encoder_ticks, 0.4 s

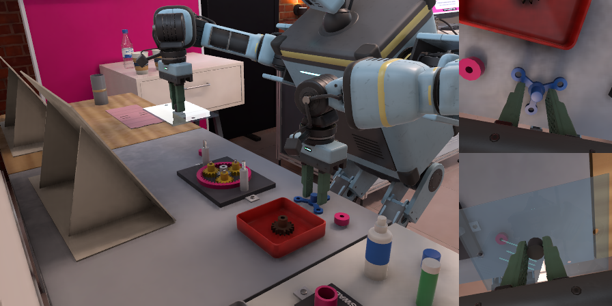R joints 143 50 -96 109 106 -95 57, 482 -242 127, 0 0 -100, 2 -100 0, 21. L joints 140 52 -108 130 96 -80 77, 400 213 22, 0 0 -100, 3 -100 0, 30. Torso joints 335. Base. Camera 912 724 413, -48 -79 -38, -84 54 -4
3672,2616,959,3284,3254,962,2701,21,3645,2645,816,3526,3144,1134,2924,30,335,0,0,2048

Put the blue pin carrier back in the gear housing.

3672,2616,960,3284,3254,962,2701,10,3644,2645,817,3526,3143,1134,2924,9,335,0,0,2048
